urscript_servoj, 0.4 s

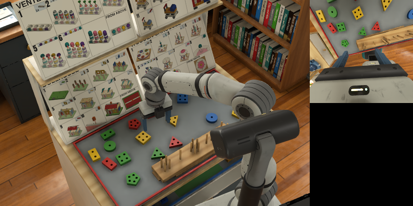R joints -29 5 110 0 65 28, 428 209 1101, -1 0 -100, 3 -100 0, 83. Torso joints 480. Base. Camera -503 559 2299, 63 -24 -74, -38 -92 -3
servoj([-0.5144, 0.0875, 1.9179, 0.0048, 1.1403, 0.4827])
rq_move(62)
set_torso([0.480])
set_base([0.000, 0.000, 0.0000])

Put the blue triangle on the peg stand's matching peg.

servoj([-0.3308, 0.2813, 1.7990, -0.0020, 1.0598, 0.1492])
rq_move(104)
